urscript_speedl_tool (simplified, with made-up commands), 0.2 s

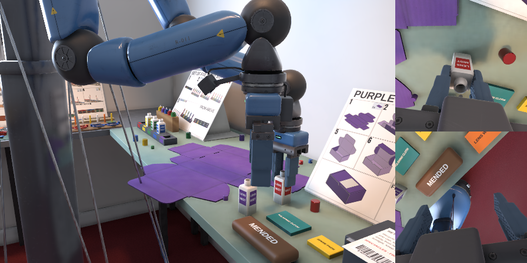R 99 185 507, 0 100 0, -13 0 -99, 94. L 206 304 746, 0 100 0, 55 0 -84, 32. Base. Camera 366, 0 24 97, 100 1 0

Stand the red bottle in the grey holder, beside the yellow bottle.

right: speedl(in_tool([0.000, 0.000, 0.000, 0.00, 0.00, 0.00]), a=5)
right: rq_move(0)
left: speedl(in_tool([-0.001, 0.000, -0.004, 0.00, 0.00, 0.00]), a=5)
left: rq_move(255)
set_base([0.000, 0.000, 0.00])
